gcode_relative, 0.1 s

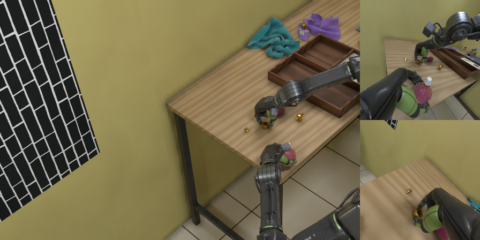R 648 -46 19, 0 0 -100, 98 18 0, 11, tips 16 29 124, 15 65 126, 7 45 62, -10 43 56, -22 42 50. L 478 34 35, -13 -78 -62, -99 17 0, 49, tips 15 -14 124, 24 -77 125, 6 -80 126, -10 -43 56, -22 -42 51. Base. Camera -341 1044 1484, 59 -42 -69, -66 -74 -12

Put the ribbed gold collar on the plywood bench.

T1 G91 G1 X0.0 Y0.0 Z0.0 A0.0 B0.0 C0.0 S0.0
T1 M100 (thumb) -0.5 -5.0 1.0
T1 M100 (index) -0.5 5.0 1.0
T2 G91 G1 X0.0 Y0.0 Z0.0 A0.0 B0.0 C0.0 S34.4
